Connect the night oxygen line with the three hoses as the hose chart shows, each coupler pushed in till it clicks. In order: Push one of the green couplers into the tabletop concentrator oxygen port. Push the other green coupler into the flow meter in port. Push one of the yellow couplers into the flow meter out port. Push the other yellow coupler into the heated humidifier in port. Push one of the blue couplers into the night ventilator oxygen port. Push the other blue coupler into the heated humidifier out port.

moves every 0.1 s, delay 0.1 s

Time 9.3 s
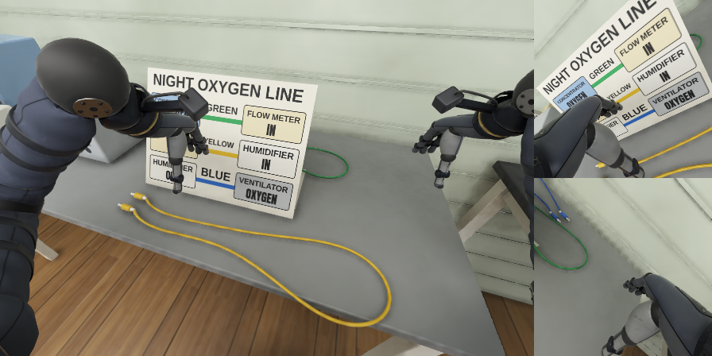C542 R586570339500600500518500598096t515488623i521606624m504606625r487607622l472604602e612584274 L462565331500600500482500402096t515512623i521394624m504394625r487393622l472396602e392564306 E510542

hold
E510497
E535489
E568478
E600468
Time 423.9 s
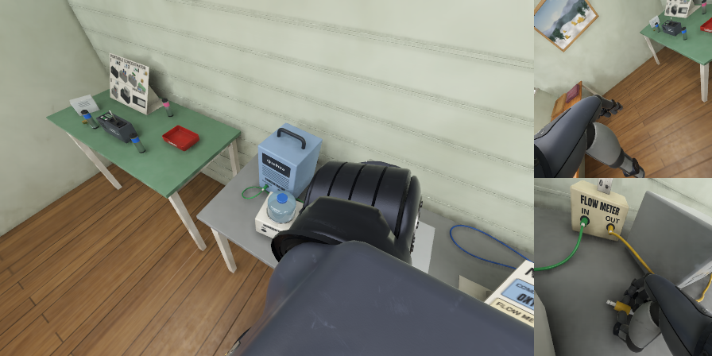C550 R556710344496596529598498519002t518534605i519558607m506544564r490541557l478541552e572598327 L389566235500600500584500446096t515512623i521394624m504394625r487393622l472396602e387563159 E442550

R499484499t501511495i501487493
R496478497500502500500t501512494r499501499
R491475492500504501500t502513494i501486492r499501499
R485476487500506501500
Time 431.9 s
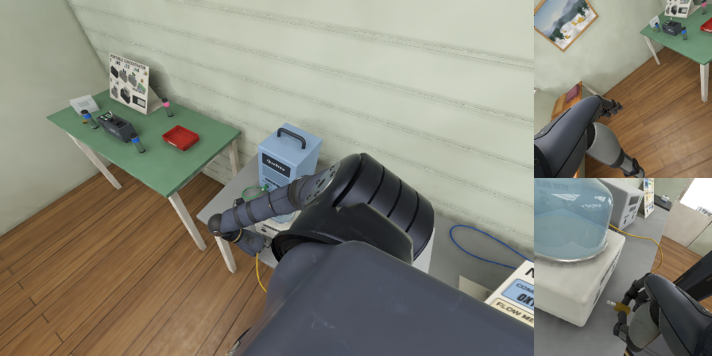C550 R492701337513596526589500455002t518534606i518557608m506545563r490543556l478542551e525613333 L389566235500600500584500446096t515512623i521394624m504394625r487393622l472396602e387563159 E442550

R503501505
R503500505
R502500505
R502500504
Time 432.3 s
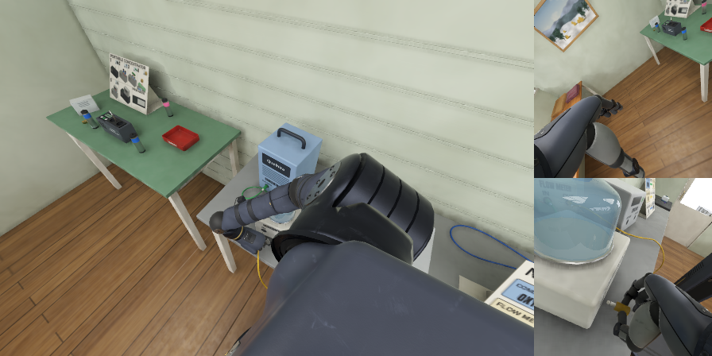C550 R493701339513596526589500455002t518534606i518557608m506545563r490543556l478542551e526612334 L389566235500600500584500446096t515512623i521394624m504394625r487393622l472396602e387563159 E442550

hold
R501500501
R501500501
R501500502
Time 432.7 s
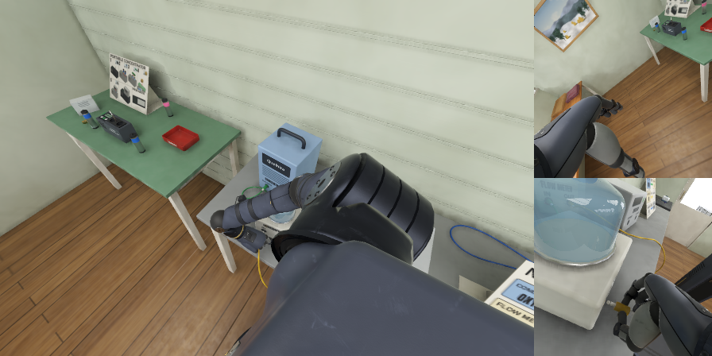C550 R493701340513596526589500455002t518534606i518557608m506545563r490543556l478542551e526612334 L389566235500600500584500446096t515512623i521394624m504394625r487393622l472396602e387563159 E442550

R501500502
R500500502
R500499502
hold
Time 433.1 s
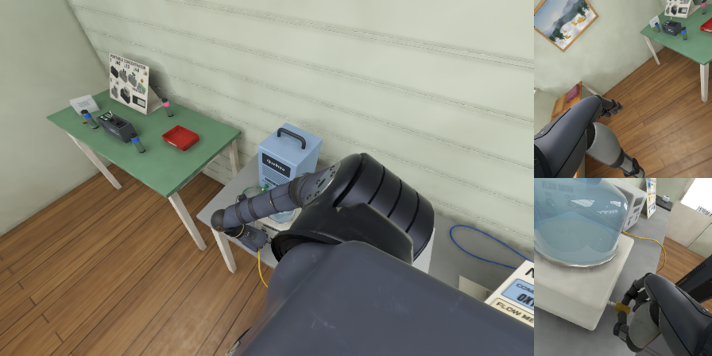C550 R493701341513596526589500455002t518534606i518557608m506545563r490543556l478542551e526612334 L389566235500600500584500446096t515512623i521394624m504394625r487393622l472396602e387563159 E442550

R501500501
R501501501
R501500502
R501500502
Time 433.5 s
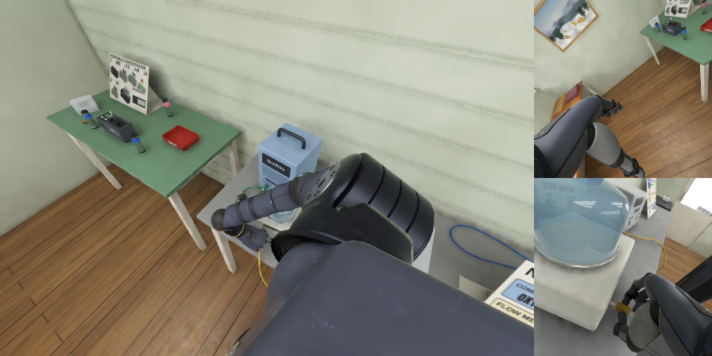C550 R494701342513596526589500455002t518534606i518557608m506545563r490543556l478542551e526612334 L389566235500600500584500446096t515512623i521394624m504394625r487393622l472396602e387563159 E442550

R501500502
R502500502
R500500500
hold
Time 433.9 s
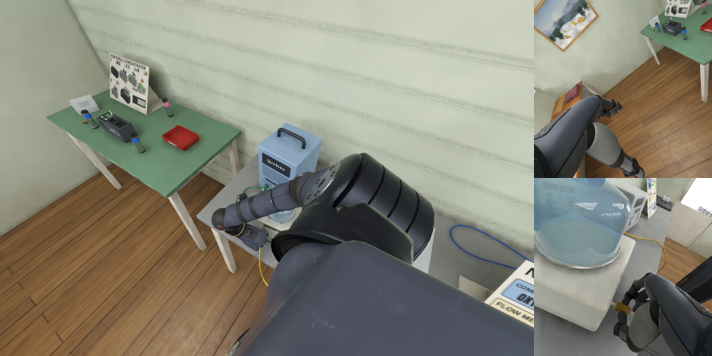C550 R494701342513596526589500455002t517534606i518557608m506545563r490543556l478542551e527612335 L389566235500600500584500446096t515512623i521394624m504394625r487393622l472396602e387563160 E442550

hold
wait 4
R501500501
hold
R501500502
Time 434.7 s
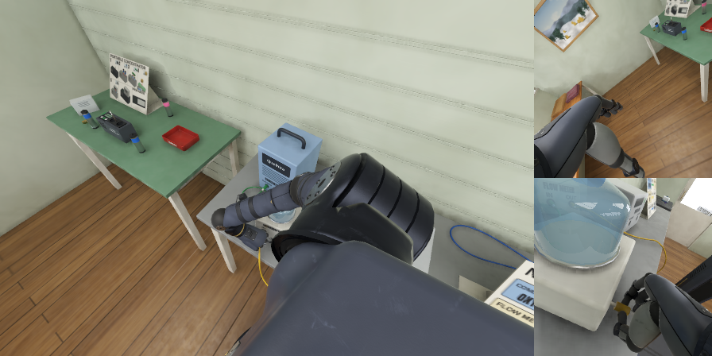C550 R494701342513596526589500455002t517534606i518557608m506545563r490543556l478542551e526612335 L389566235500600500584500446096t515512623i521394624m504394625r487393622l472396602e387563159 E442550

R502500502
R502500503
R502501503
hold
hold
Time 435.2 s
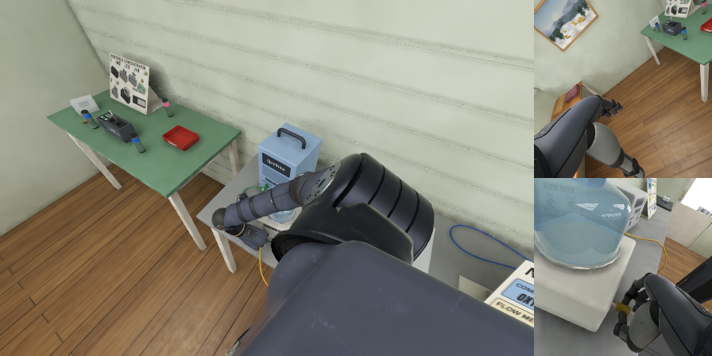C550 R494701342513596526589500455002t517534606i518557608m506545563r490543556l478542551e527611335 L389566235500600500584500446096t515512623i521394624m504394625r487393622l472396602e387563160 E442550

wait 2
Rt504517491i503484490
Rt505522486i505479485
R502500503t505523486
R502500504i505478485
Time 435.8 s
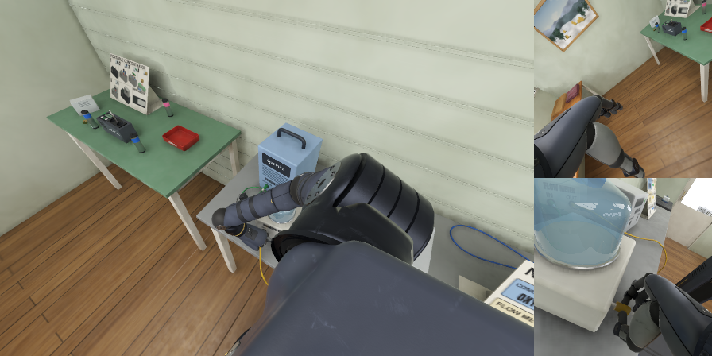C550 R494701342513596526589500455002t517535606i519557608m506545563r490543556l478542551e527611335 L389566235500600500584500446096t515512623i521394624m504394625r487393622l472396602e387563160 E442550

hold
R502501505
R503501505
R503500506
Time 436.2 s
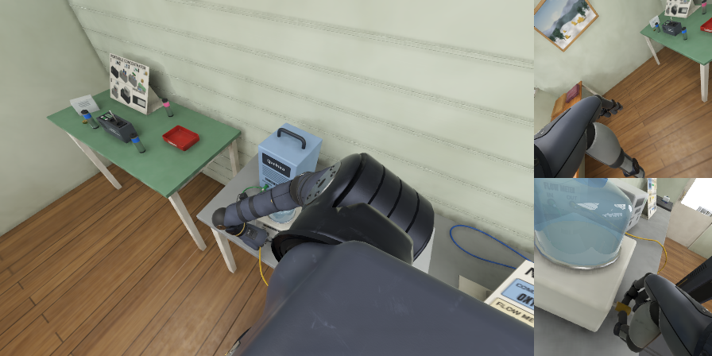C550 R494701343513596526589500455002t517535606i518557608m506545563r490543556l478542551e527611335 L389566235500600500584500446096t515512623i521394624m504394625r487393622l472396602e387563160 E442550

hold
R503501507
R503501506
R503500506
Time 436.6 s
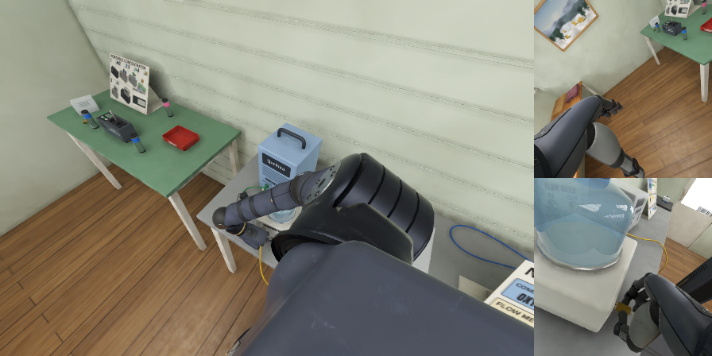C550 R494701343513596526589500455002t517535605i518557608m506545563r490543556l478542551e527611335 L389566235500600500584500446096t515512623i521394624m504394625r487393622l472396602e387563160 E442550

R503500507
R503501506
R503502507
R504502507
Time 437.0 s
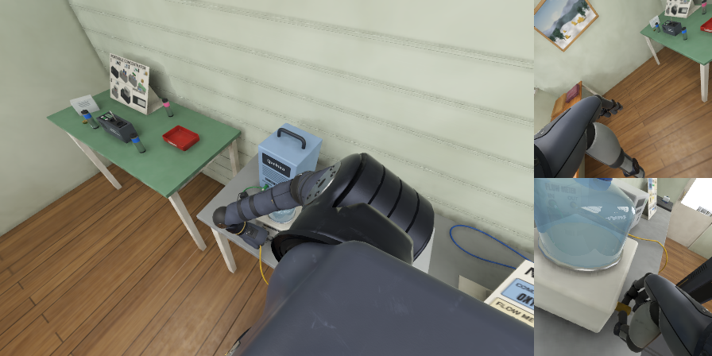C550 R495701344513596526589500455002t517535605i518557608m506545563r490543556l478542551e527611336 L389566235500600500584500446096t515512623i521394624m504394625r487393622l472396602e387563160 E442550

R504501507
R504501508
R505501509
hold
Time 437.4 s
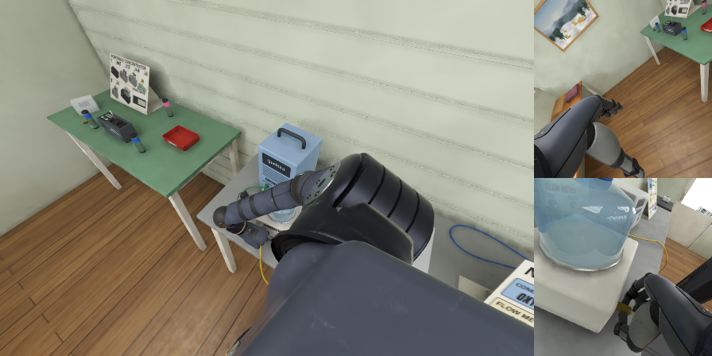C550 R495701344513596526589500455002t517535605i518557608m506545563r490543556l478542551e527611336 L389566235500600500584500446096t515512623i521394624m504394625r487393622l472396602e387563160 E442550

R505501509
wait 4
R506501510
R506501511
Rt504523486i505478484
R507502512
R507502512
